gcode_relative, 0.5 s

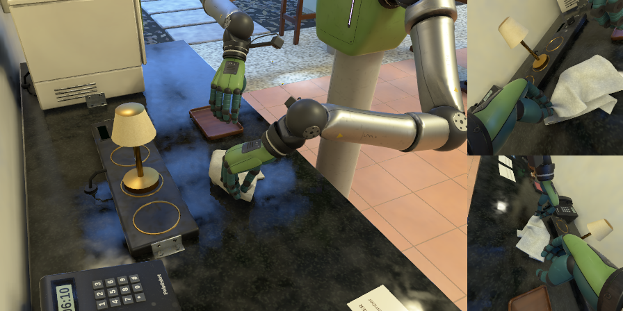R 502 140 100, 3 5 -100, 61 79 6, 29, tips 15 25 124, 21 68 125, 4 69 125, -12 70 122, -28 71 109. L 587 351 55, 7 -5 -100, -86 51 -8, 0, tips 16 -36 126, 22 -51 126, 5 -51 126, -13 -47 122, -28 -49 109. Camera 869 924 600, -34 -73 -59, -91 42 1

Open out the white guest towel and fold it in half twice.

T1 G91 G1 X-5.6 Y72.6 Z-49.9 A0.2 B-0.2 C-1.8 S28.8
T2 G91 G1 X0.0 Y0.1 Z0.0
